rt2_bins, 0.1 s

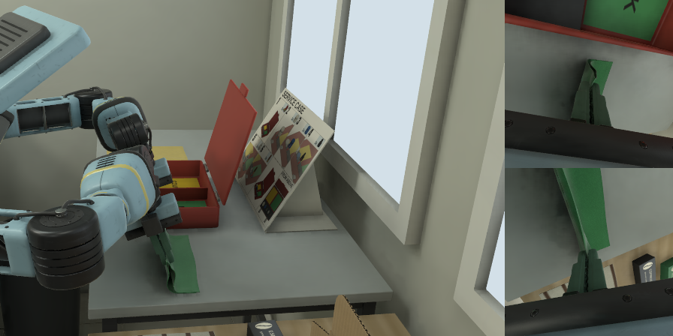R 536 -114 912, 34 0 -94, 94 -1 34, 2. L 535 84 912, 34 0 -94, 94 0 34, 2. Base. Camera 438 -1217 1533, 21 91 -36, 98 -20 7

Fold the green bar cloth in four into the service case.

0 124 128 125 128 124 128 255 125 128 124 127 123 128 255 128 128 128
